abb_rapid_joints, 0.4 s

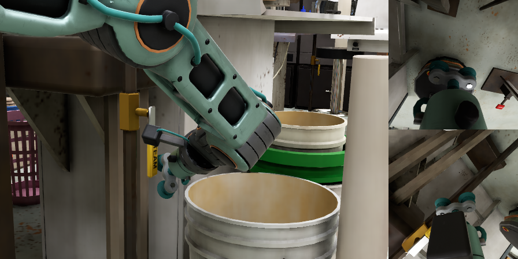R joints 88 18 14 43 -50 -27 49, 739 -188 487, 35 76 -55, -42 -40 -82, 40. L joints 140 -2 38 100 30 -41 11, 509 43 668, 0 0 -100, 0 -100 0, 40. Torso joints 305. Camera 31 -618 747, 87 46 -21, 47 -88 2
T_ROB_R: MoveAbsJ [88.2,18.4,14.4,42.5,-49.7,-27.4,48.8], vmax, fine, tool0;
T_ROB_R: g_MoveTo 40.0;
T_ROB_L: MoveAbsJ [140.1,-2.3,38.4,100.1,30.0,-41.5,11.5], vmax, fine, tool0;
T_ROB_L: g_MoveTo 40.0;
Set_torso [304.9];

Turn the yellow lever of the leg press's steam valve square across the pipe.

T_ROB_R: MoveAbsJ [90.6,19.7,11.9,52.6,-52.6,-19.8,43.8], vmax, fine, tool0;
